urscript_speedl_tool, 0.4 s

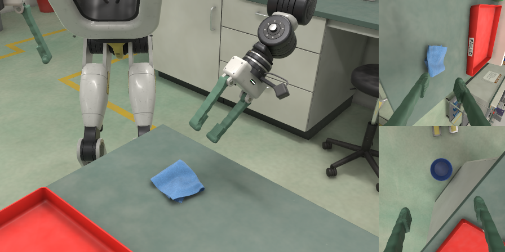R -381 343 819, 0 100 0, 100 0 3, 124. L 38 472 733, -61 70 -38, -61 -72 -35, 49. Camera 1408, 0 54 84, 100 0 0

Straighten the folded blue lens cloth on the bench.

speedl(in_tool([0.000, 0.002, 0.000, 0.00, 0.00, 0.00]), a=5) # right
rq_move(0) # right
speedl(in_tool([-0.037, -0.057, 0.109, -0.45, 0.22, -0.21]), a=5) # left
rq_move(182) # left
